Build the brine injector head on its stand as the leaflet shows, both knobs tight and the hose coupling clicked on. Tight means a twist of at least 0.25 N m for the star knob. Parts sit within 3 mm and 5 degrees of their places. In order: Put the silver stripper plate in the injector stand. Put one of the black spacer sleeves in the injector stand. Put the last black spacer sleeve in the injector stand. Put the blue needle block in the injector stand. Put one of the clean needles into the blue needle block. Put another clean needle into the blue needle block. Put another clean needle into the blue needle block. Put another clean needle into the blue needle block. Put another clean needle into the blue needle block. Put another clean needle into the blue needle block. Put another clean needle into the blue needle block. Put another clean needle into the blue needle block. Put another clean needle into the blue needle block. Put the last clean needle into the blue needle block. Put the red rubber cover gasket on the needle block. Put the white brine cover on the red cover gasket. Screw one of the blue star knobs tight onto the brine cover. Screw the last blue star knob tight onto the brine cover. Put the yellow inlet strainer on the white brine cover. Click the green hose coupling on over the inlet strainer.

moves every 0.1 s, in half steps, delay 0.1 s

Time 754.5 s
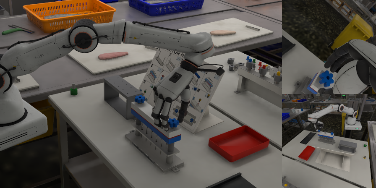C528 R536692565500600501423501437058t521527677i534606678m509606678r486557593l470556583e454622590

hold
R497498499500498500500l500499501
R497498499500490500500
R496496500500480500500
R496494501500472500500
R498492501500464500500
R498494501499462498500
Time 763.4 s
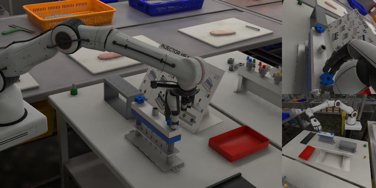C528 R536692565500600499497501600032t521537677i534590678m509591678r486557589l470556580e445613566

R498498501499538498500t501513497i499493498m500494498r500501496l500501497
R500498500499538498500t502515497i499492498m500493498r500501496l500500497
R499498498499536498500r500501496l500500497
R497498499499538498500r499501496l500501497
R497498499499538498500
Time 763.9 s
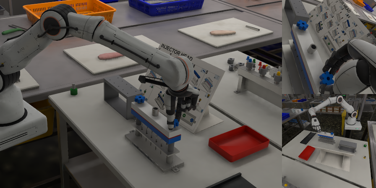C528 R536692565499600499532501595032t521537677i534590678m509591678r486558583l470557575e437602567

R497498499499538498500r499502498l500501498
R497498499499538498500
R497498499499536496500
R497498499499536496500
R497498499499538498500
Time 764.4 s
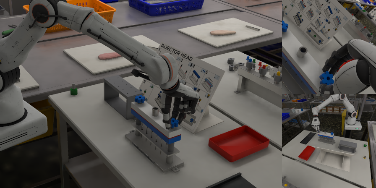C528 R536692565499600500563501577032t521537677i534590678m509591678r486560580l469559572e428593570

R497498499499538498500
R497496499497538499500
R497496499497538499500
R497498499497538499500
R497498499497536499500
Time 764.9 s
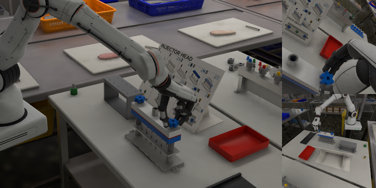C528 R535692565499600500587501550032t522538677i534590678m509591678r486560580l469559572e420587574

R497496499497536499500
R497496499497538499500
R495496498497538499500
R495496498498536501500
R496498500498534501500i498490497m499491496r500502499l500501500
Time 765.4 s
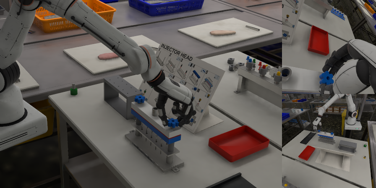C528 R535692565500600500599500515032t522538677i534591678m509592678r486560580l469559572e414582579

R496498500498534501500
R496496500498534501500
R496496500498534501500
R496496500498532501500
R496498500498532501500
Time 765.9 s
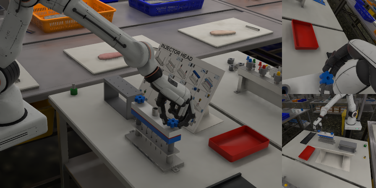C528 R535692565499600501598501482032t522538677i534590678m509591678r486562579l469560572e412581582

R496498500496534501500
R496496500496536501500t499514496m500492497
R495496498498538501500
R495496498498538501500
R495496498496538501500
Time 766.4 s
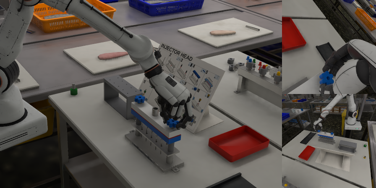C528 R536692565500600501587501451032t521538676i534590678m509591678r486562579l469560572e412581586

R495496498496538501500
R495496498499538503500
R493496498499538503500
R493496498499538503500
R493496498498538501500
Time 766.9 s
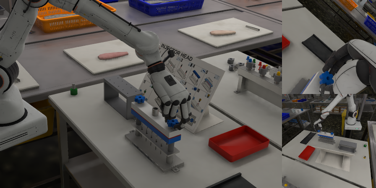C528 R536692565500600501565501424032t521538676i534590678m509591678r486562579l469560572e417583588

R493498498498538501500
R493496498499538503500
R493496498499538503500
R493498498499540503500
R493496498499540503500
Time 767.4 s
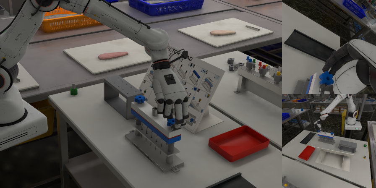C528 R536692565500600501534500406032t521538676i534590678m509591678r486562579l469560572e424587591

R494496500499538503500
R492498501501536502500
R492496501501536502500
R494496500501538502500
R494496500501540502500
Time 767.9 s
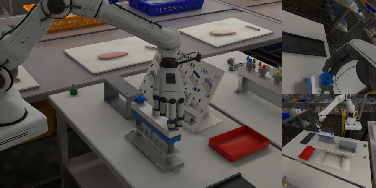C528 R536692565500600501498501400032t522538676i534590678m509591678r486562579l469560572e433594593

R494496500501538502500
R494498500501536502500
R494498502501538502500
R494498502501538502500
R494496500501536502500
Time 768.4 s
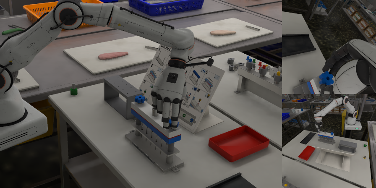C528 R536692565500600501462501407032t522537676i534590678m509591678r486562579l469560572e442604593

R494496500501536502500
R494496502500538500500
R494496502500538500500
R494496502503534501500
R494496502503526501500
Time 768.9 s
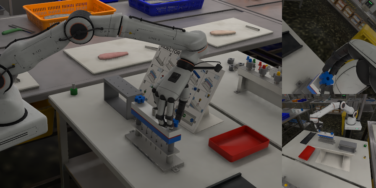C528 R536692565500600500432500427032t522537676i534590678m509591678r486562579l469560572e451616591

R494496502500516500500
R494496502500506500500
hold
hold
Rt499509498i499495498m500496498
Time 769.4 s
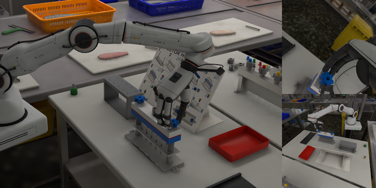C528 R536692565500600501422501437032t521537676i534590678m509591678r486562579l469560572e454622590

Rt500502500i500499500m500499500
Rt500499500i500501500m500501500
Rt500499500i500501500m500502500
Rt500498500i500502500m500502500
R496498501500500500500t499498500i500502500m500503500
R497498499t499494500i499510500m500508500r500499502l500499502
R497498499t499489500i499514500m500512500r501495505l501497506
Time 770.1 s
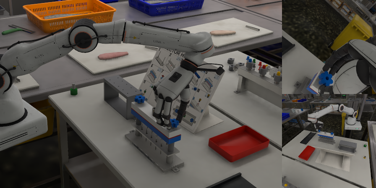C528 R536692565500600501422501437038t522534677i535593678m509593678r486562579l469560572e454622590

Rt500493500r500498507l501498504
Rt500498500i500505500m500506500r500499505l501498507
Rr499502506l500500505
Rr499501505
Rr500500503l500500502
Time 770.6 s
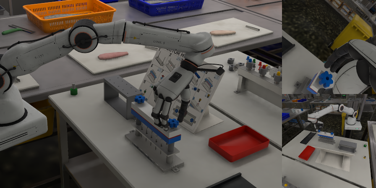C528 R536692565500600501422500437058t521526677i534606678m509606678r486559587l469557580e454622590

Rr500500502l501500502
Rr500499502
Rl501499501
Rr500499502l500499501
R497496499500498500500
R498496501500492500500r500499502l501499501
R498496501500484500500r500499501
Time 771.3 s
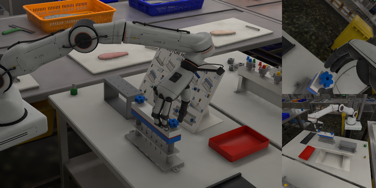C528 R536692565500600501423500436058t521527677i534606678m509606678r486558593l469556584e454622590

R496496501500474500500
R496496500500466500500
R496496501499462498500
R498496501499462498500
R498494501499462498500
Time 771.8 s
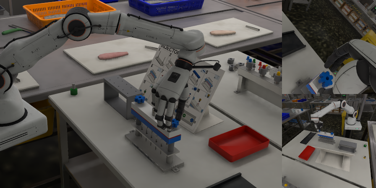C528 R536692565499600501445500417058t521527677i534606678m509606678r486557594l470555585e448612592

R497494499499462498500
R496496500500464500500
R498498501500464500500
R498498501499462498500
R496496501499462498500
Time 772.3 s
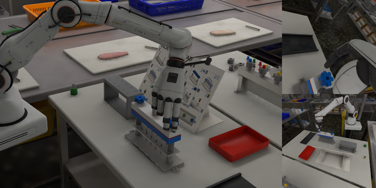C528 R536692565499600501478500402058t521527677i534606678m509606678r486557594l470555585e440601593

R496494501499464498500
R497496499499464498500
R497496499501464497500
R496496500502462499500
R497496499500462500500
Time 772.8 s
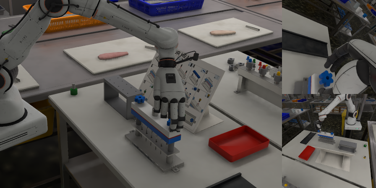C528 R535692566499600501514501401058t521527677i534606678m509606678r486557594l470555585e430592592

R497498499499464498500
R497498499499464498500
R496496501499464498500
R496496501501464497500
R497498499501462497500
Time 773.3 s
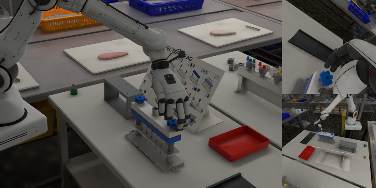C528 R535692566499600500548501412058t521527677i534606678m509606678r486557594l470555585e422586591

R499498498502462499500
R497496499500464500500
R497496499499464498500
R498496501501464497500
R497496499502464499500
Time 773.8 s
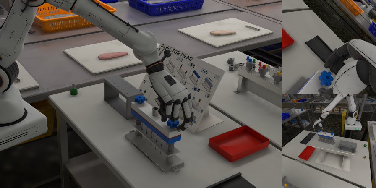C528 R535692565499600499576501435058t521527677i534606678m509606678r486557594l470555585e415582588

R497498499502462499500
R498496501502462499500
R498498501502464499500
R498498501502466499500
R498498501502466499500
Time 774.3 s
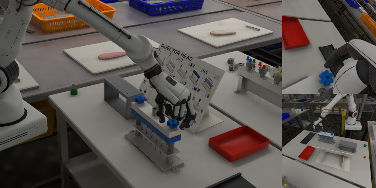C528 R535692565498600499594501466058t521527677i534606678m509606678r486557594l470555585e411581585

R499498498501466497500
R499498498502468499500
R497498499502468499500
R499496503502466499500
R499498503502464499500
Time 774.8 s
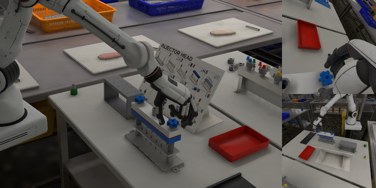C528 R535692565499600498600501498058t521527677i534606678m509606678r486557594l470555585e412581582

R499498503504462500500
R498498501504462500500
R498498501502462499500
R498500501502462499500
R499498503503464501500
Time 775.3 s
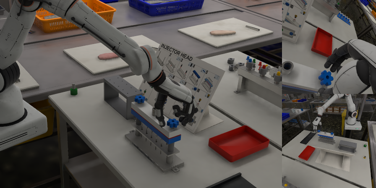C528 R535692564500600498594501533058t521527677i534606678m509606678r486557594l470555585e415583577

R499500503503464501500
R499498503503462501500
R496498501503462501500
R496500501503462501500
R497500503503462501500
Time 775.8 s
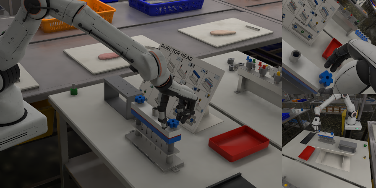C528 R535692564501600498576501565058t521527677i534606678m509606678r486557594l470555585e422588573

R496498501503464501500
R496498501503464501500
R496498501501464502500
R498498501501464502500
R498498501501462502500
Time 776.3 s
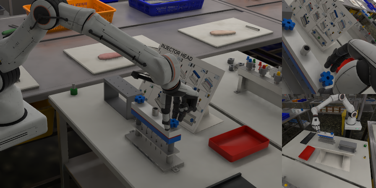C528 R535691564501600499549501587058t521527677i534606678m509606678r486557594l470555585e430595569

R498498501501462502500
R496498501501462502500
R496500501501464504500
R498500501501462504500
R498500501499462503500
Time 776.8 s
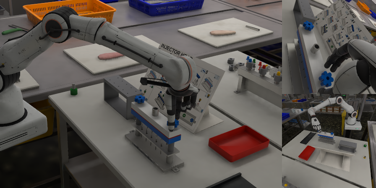C528 R536691564502600499515500599058t521527677i534606678m509606678r486557594l470555585e439605566

R496500501499464503500
R497500503501470502500
R497500503501478502500
R497498503499488503500
hold
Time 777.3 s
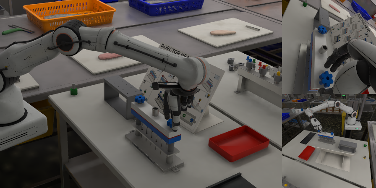C528 R536692564502600500486501599058t521527677i534606678m509606678r486557594l470555585e447615565

hold
hold
hold
R496498501
R496498501500502500500t500503500i500496500m500497500
R496498501t500505500i500494500m500495500
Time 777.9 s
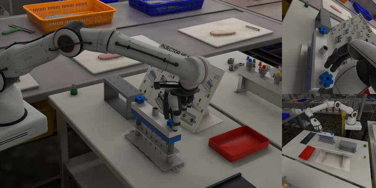C528 R536692565501600499486501599058t521527677i534606678m509606678r486557594l470555585e448616566

Rt500505500i500494500
Rt500505500i500494500m500495500
Rt500504500i500494500m500495500
Rt500504500i500494500m500495500
Rt500504500i500494500m500495500
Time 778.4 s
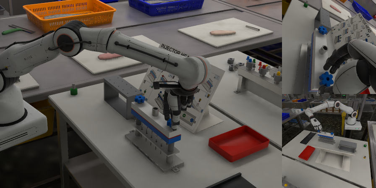C528 R536692565501600499487501599043t521534677i534597678m509599678r486557594l470555585e447616566

Rt500505500i500494500m500495500
Rt500499500i500494500m500495500
Ri500498499m500495500
Rt500503499i500497499m500499500
Rt501511498i499496499m500499499r500500498l500501499
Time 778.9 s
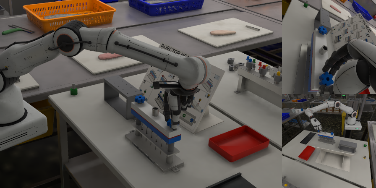C528 R536692565501600499487501599036t521534677i534590678m509591678r486557594l470555585e447616566

Rt501516497i499493499m500497498r500500496l500500496
Rt501518496i498491497m500494497r500500496l501500496
Rt501514497i499492498m500495498r500500496l501501496
Rt502511498i499493498r500500496l501501496
R498498501500506500500m499496499r500501496
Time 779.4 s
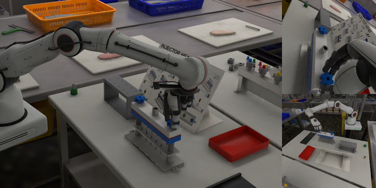C528 R536692565501600499487501599032t521537677i534590678m509592677r486557589l470556580e447616566

R498498501500514500500r500501496l500501497
R496498501500526500500r500501496l500501497
R498500501500534500500t501512497r500501496l500501497
R498500501501538497500t501513497r500501496l500501497
R498500501501538497500t502514497i498493498m500495498
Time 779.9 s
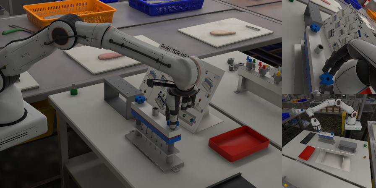C528 R536692565499600499508501600032t521537677i534590678m508592677r486558583l470558575e443610566

R498500501499538498500t502515497i498492498r499502498l500501498
R498500501499538498500t502516497i498491498m500494498
R497500499499538498500r499502499l500501499
R497500499499538498500r500502499
R497500499499538498500
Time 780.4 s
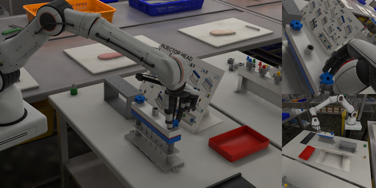C528 R535692565499600499543501590032t521538677i534590679m508592677r485560580l469559572e435600567

R497500499499538498500
R497500499499536496500
R497500499499538496500
R497500499499538498500
R497500499497536499500
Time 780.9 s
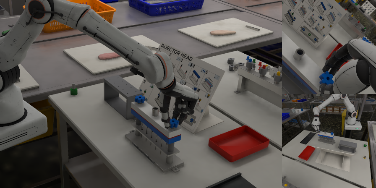C528 R535692565500600500572500570032t522538677i534590679m508592678r486561580l469560572e426591571

R497498499497538499500
R497498499499538498500
R497500499499538498500
R497500499497538499500
R497500499497536499500t500514497i499490497
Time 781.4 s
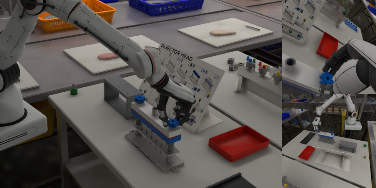C528 R535692565499600500592500539031t522539677i534590679m508592678r486561580l469560572e418585575

R497500499497536499500
R497498499498538501500
R497498499498538501500
R497500497498538501500
R495500498497536499500
